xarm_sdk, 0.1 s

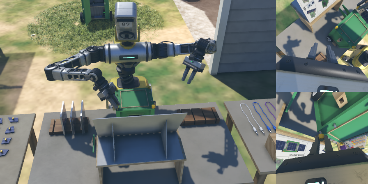R 438 -93 277, 28 51 -81, -86 50 1, 17. L 423 293 408, 29 -41 -86, -82 -57 0, 30. Base. Camera 1713 -99 1334, -79 8 -61, 10 100 0
right.set_servo_cartesian([437.5, -93.2, 277.2, 179.0, 35.4, -120.8])
right.set_gripper_position(130)
left.set_servo_cartesian([423.4, 292.9, 408.3, -179.9, -30.2, -55.1])
left.set_gripper_position(230)
base.move(0.0, 0.0, 0.0)

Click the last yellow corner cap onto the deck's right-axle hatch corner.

right.set_servo_cartesian([437.9, -92.8, 277.2, 179.2, 34.9, -120.7])
right.set_gripper_position(54)
left.set_servo_cartesian([423.4, 292.9, 408.1, -179.9, -30.2, -55.1])
base.move(-0.2, -0.1, 0.0)
